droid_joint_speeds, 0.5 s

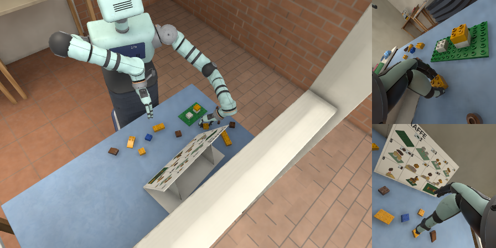R joints 142 41 -110 113 -116 71 -97, 484 3 246, 0 0 -100, 100 0 0, 81, tips 13 -10 103, 18 89 104, 3 89 105. L joints 51 49 -23 64 134 -121 -53, 536 315 20, 0 0 -100, 29 96 0, 27, tips 13 -18 105, 18 -58 105, 4 -59 105. Torso joints 180. Camera 1169 -124 1156, -50 24 -83, 36 93 6

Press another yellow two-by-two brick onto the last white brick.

[0.00, 0.00, 0.00, 0.00, 0.00, 0.00, 0.00, 0.00, 0.000, 0.000, 0.000, 0.000, 0.000, 0.000, 0.000, 0.000, 0.000, 0.03, 0.05, -0.02, 0.06, 0.08, -0.03, 0.08, 0.86, 0.000, -0.004, -0.002, 0.001, 0.006, -0.002, 0.000, 0.002, -0.001, 0.000]
